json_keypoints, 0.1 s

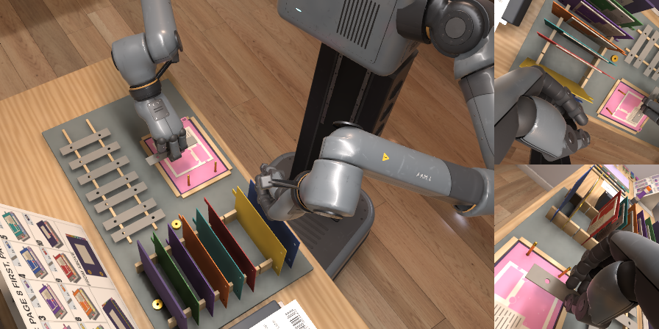R 414 -169 91, 1 2 -100, 30 95 2, 6, tips 17 37 122, 25 58 123, 6 61 123, -14 43 57. L 432 85 257, -50 -79 -36, -34 -20 92, 5, tips 17 -36 124, 24 -58 124, 6 -58 124, -14 -58 121. Camera 903 357 1091, -47 -31 -83, -63 77 6
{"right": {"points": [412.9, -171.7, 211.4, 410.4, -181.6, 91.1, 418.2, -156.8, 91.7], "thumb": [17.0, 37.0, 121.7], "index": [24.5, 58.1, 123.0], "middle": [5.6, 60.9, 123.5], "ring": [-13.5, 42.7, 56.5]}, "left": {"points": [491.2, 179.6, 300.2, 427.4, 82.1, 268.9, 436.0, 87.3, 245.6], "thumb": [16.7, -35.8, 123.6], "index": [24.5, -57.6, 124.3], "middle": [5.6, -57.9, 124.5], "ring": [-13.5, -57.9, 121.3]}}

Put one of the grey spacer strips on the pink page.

{"right": {"points": [402.8, -137.4, 209.2, 401.6, -143.6, 89.0, 407.7, -124.5, 89.6], "thumb": [18.1, 46.5, 118.7], "index": [24.5, 54.2, 121.5], "middle": [5.6, 55.5, 121.1], "ring": [-13.4, 42.8, 57.1]}, "left": {"points": [491.3, 179.8, 300.1, 427.6, 82.3, 268.9, 436.2, 87.4, 245.5], "thumb": [17.3, -36.4, 123.2], "index": [24.3, -57.0, 124.5], "middle": [5.6, -58.0, 124.5], "ring": [-13.9, -57.8, 121.3]}}
